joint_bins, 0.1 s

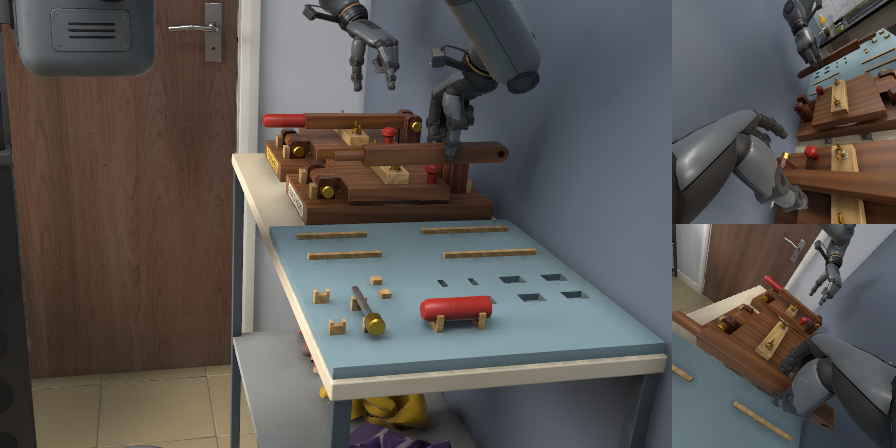R joints 91 68 -119 86 -21 42 92, 567 -172 954, -2 1 -100, 18 98 0, 20, tips 16 29 123, 25 66 125, 6 66 124, -14 42 56. L joints 55 65 -52 81 120 -55 -55, 652 234 979, 8 -19 -98, -38 90 -21, 56, tips 17 3 124, 28 -95 125, 6 -44 75, -13 -41 66. Torso joints 687. Base. Camera -91 -1167 1246, 41 85 -34, 91 -41 6

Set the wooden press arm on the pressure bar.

130 118 131 126 129 124 135 13 128 128 128 128 128 128 128 128 128 128 128 128 128 128 128 128 128 128 128 148 128 128 128 128 128 128 128 128 128 128 128 128 128 128 128 128
